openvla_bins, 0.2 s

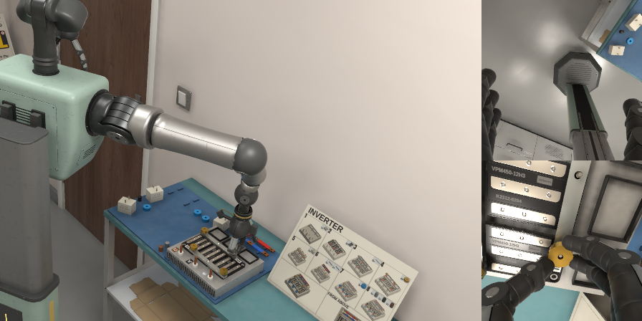R -14 310 1807, -14 87 48, 46 -37 81, 13, tips 0 -16 144, 23 10 146, 0 14 146, -23 94 136. L -614 -350 1864, -14 86 49, 93 28 -22, 126, tips 0 76 145, 23 -74 147, 0 -74 147, -23 -74 147. Base. Camera 1239, 14 -86 -49

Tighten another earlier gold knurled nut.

127 128 127 124 155 143 0 128 130 127 128 127 128 128 126 127 128 125 130 128 128 128 128 128 128 255 128 128 128 128 128 128 128 128 128 128 128 128 128 128 128
